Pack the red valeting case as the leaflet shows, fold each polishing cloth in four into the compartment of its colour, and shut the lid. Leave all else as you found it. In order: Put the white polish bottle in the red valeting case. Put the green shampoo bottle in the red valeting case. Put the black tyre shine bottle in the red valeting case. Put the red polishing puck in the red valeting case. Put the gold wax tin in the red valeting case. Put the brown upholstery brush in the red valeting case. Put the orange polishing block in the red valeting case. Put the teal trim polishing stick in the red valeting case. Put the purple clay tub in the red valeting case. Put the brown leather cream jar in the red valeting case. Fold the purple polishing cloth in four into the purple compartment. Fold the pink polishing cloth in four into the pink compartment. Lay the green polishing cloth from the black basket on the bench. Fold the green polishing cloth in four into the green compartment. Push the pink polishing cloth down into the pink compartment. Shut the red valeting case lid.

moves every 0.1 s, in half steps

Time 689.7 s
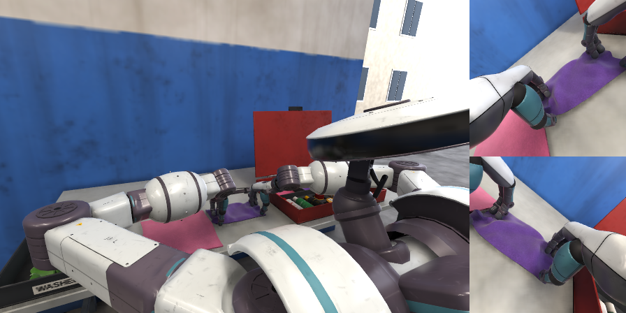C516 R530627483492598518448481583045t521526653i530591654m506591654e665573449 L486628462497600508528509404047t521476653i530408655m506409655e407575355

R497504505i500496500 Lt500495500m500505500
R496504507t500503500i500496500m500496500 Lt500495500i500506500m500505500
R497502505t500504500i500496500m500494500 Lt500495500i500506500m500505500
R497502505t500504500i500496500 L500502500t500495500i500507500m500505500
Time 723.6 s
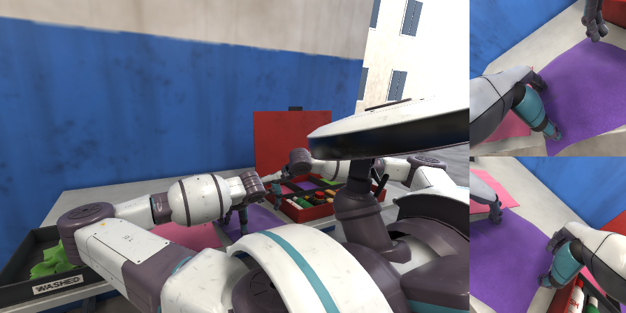C516 R540617476498600501431498573065t521515653i530601655m506601655e675567443 L502628441501600497557497418116t521509653i530374654m506372654e415582366

L492510509t500505499i500493498m500494501
L493510508
L494510506i501498499
L495510504i501500500
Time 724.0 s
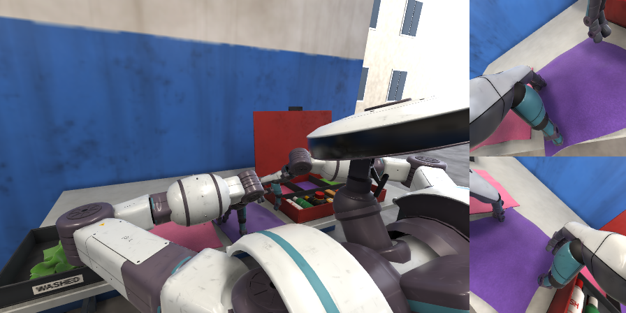C516 R540617476498600501431498573065t521515653i530601655m506601655e675567443 L501628442501600497557498418119t521514652i530367652m505367654e415582366

Li500502501m501501501
L496508502
Lm501502501
L499508502i500501500
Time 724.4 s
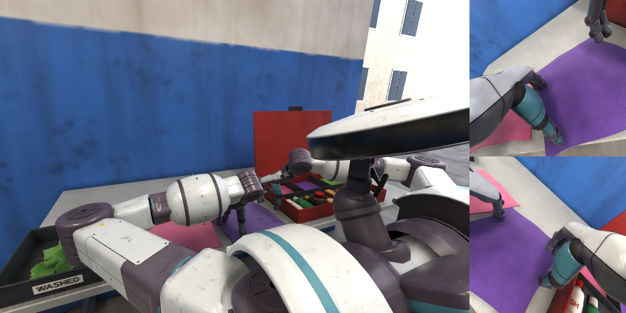C516 R540617476498600500431498573065t521515653i530601655m506601655e675567443 L501628442501600497557498418119t521514652i530369653m506368655e415582366

Lm500502500
hold
Lm500503500
L499500502500500500500m500503501
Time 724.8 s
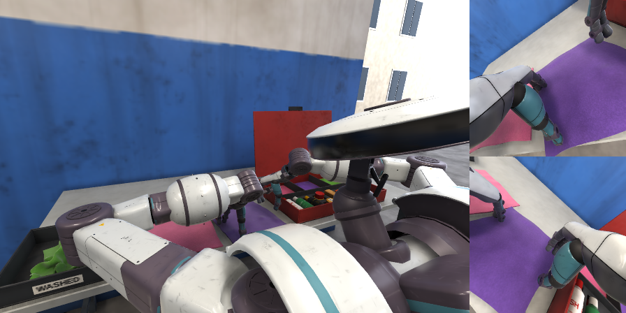C516 R540617476498600500431498573065t521515653i530601655m506601655e675567443 L501628443501600497557497418119t521514652i530370653m506368654e415582366

L500494500498500499500
L500484500496500495500m500503501
L499472502499502495500
L499464502499504497500m499500500
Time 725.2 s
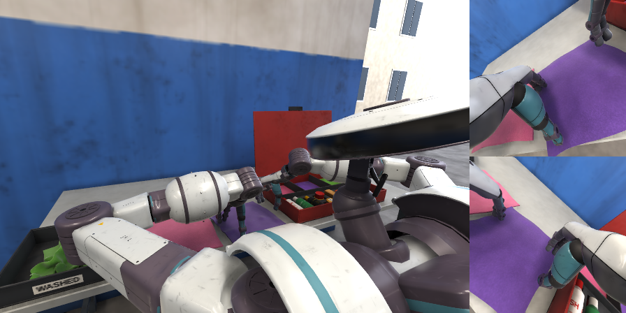C516 R540618476498600500431498573065t521515653i530601655m506601655e675567443 L500625443502600497557496418119t521514652i530370653m506371655e414581366

L499474502500504500500
L499490502m500498499
hold
hold
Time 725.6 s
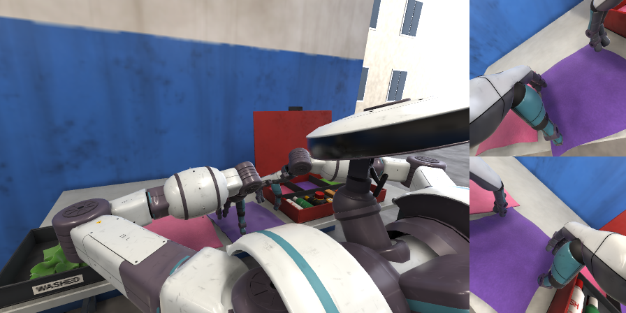C516 R540618476498600500431498573065t521515653i530601655m506601655e675567443 L500622443502600497555496417119t521514652i530370653m506370654e414579365

L494492506503506499500t500498500i500506501m500502500
L489482515505512499500t500495501i500510501m500506500
L488484516505512499500t500492501i500512501m500509500
L490490513505508499500t500491501i500511500m500510500e492490486
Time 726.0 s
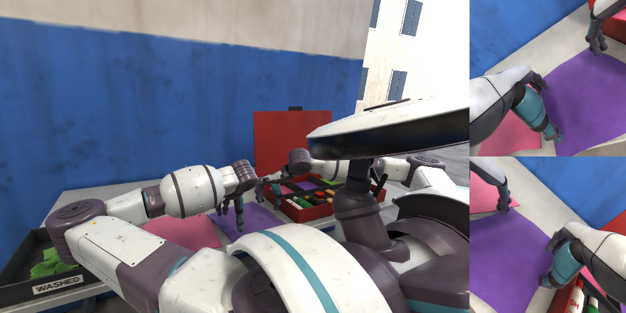C516 R540617476498600500431498573065t521515653i530601655m506601655e675567443 L499619445502600499550498413111t521509653i530380654m506375654e412578363

L496496507503504499500t500490500i500510500m500511500
Lt500489500i500511500m500511500
Lt500489500i500511500m500511500
Lt500489500i500506500m500511500
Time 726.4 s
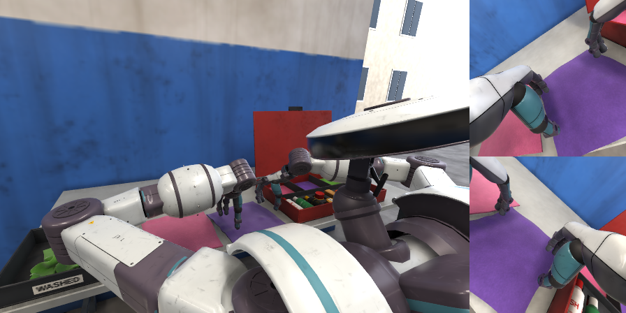C516 R540618476498600500431498573065t521515653i530601655m506601655e675567443 L498619446503600500548499413085t522496653i530393654m506388654e412577362

Lt500489500i500506500m500511500
Lt500497500i500503500m500501500
Lt500493500i500507500m500501500
Lt500499500i500501500m500502500
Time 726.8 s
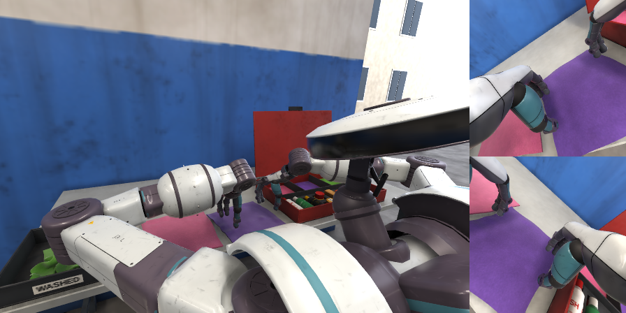C516 R540618476498600500431498573065t521515653i530601655m506601655e675567443 L498619446503600500549499413070t522488653i530399654m506395654e412577362

Li500501500m500501500
Lt500494500i500502500m500503500
L499502502t500499500i500499500
R500506500500504500500 L498506503t500498500i500501500m500501500
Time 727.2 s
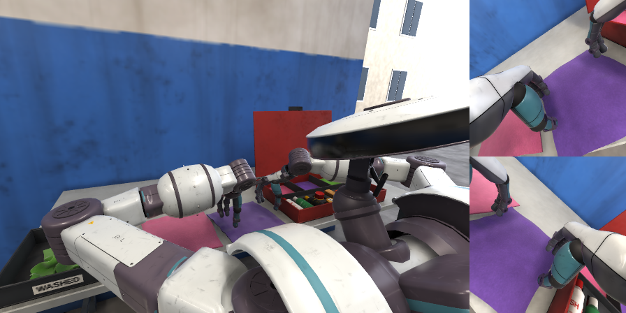C516 R540618476498600500431498573065t521515653i530601655m506601655e675567443 L498619446503600500549499413063t522483653i530402654m506398654e412577362

R498514499499508502500 L495512504501502498500t500502500i500498500m500501500
R499524497499514502500 L493520508
R499530497499516502500 L492526507501502498500
R501534498499512502500 L495530504
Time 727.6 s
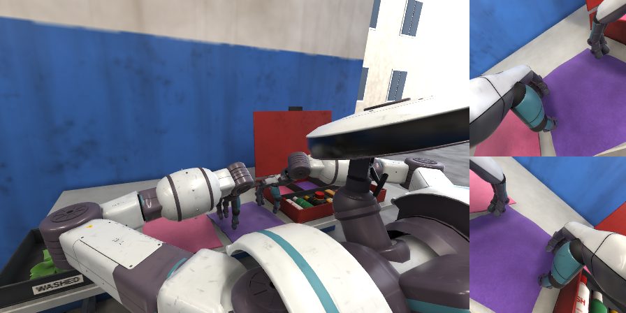C516 R540622476497600500438498578065t521515653i530601655m506601655e674569443 L497623448504600501547499412065t521484653i530400654m506399654e411580360

R500532500500508500500 L497528501
R500526500 L502524501
R500520500 L500518500
L500510500
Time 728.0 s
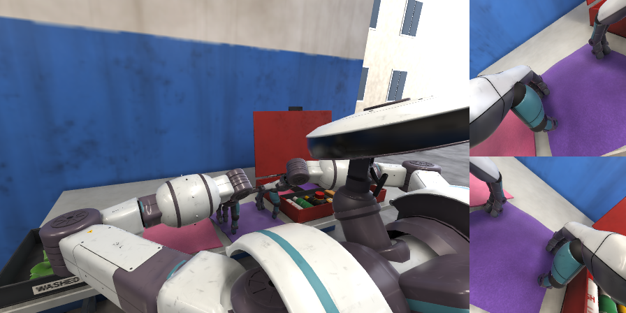C516 R540628476497600500441498581065t521515653i530601655m506601655e674572444 L497628448504600501547499412065t521485653i530400654m506399654e411583360

hold
R500500500
hold
R500502500 L500502500501500498500m500500501
R500506500 L500504500
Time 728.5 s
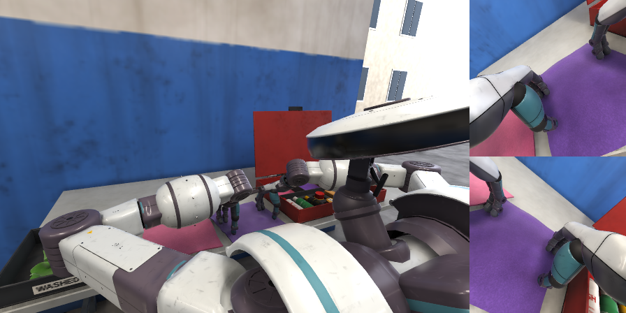C516 R540628476497600500441498581065t521515653i530601655m506601655e674572444 L497628448504600501547499412065t521485653i530400654m506399654e411583359

R500508500 L500506500
R500510500 L500508500
R500510500
hold
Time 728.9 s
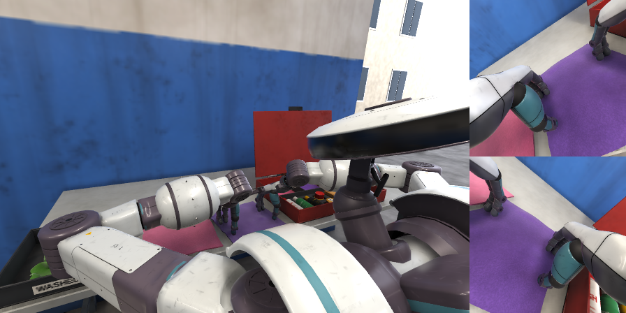C516 R540628476497600500441498581065t521515653i530601655m506601655e673572444 L497628448504600502547500412065t522485653i530400654m506399654e411584359

R500508500 Lm499500500
R500506500t501500500
hold
Lm500500501
L500504500
Rt501500501
hold
Rt501502500i500498500m500498500 Lt500498500i500502500m500502500
Rt500504500i500495500m500495500 Lt500495500i500505500m500505500
Rt500504500
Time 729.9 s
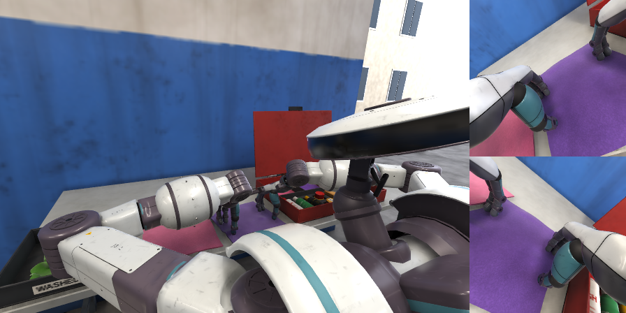C516 R540628475497600500441498580061t521517653i530598655m506598654e673572444 L497628448504600502547500412060t522482653i530403654m506402654e411584359

Rt500505500i500495500m500495500 L500506500t500495500i500505500m500505500
Ri500495500m500495500 Lt500496500i500505500m500505500
R499506502t500504500i500495500m500495500 Lt500496500m500505500
Rt500504500i500495500m500495500 Lt500496500i500505500m500504500
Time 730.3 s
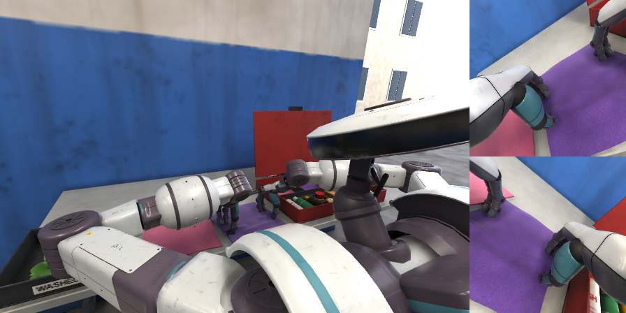C516 R540628475497600500441498580053t521519653i530593655m506593654e673572444 L497628448504600502547500412051t522478653i530408654m506407654e411584359

Rt500505500i500495500m500495500 Lt500496500i500504500m500504500
Ri500495500m500495500 Lt500496500i500504500m500504500
Rt501505500i500495500m500495500 Lt500496500i500504500m500504501
R502506501t501505500i500495500m500495500 Lt500496500i500504500m500504501
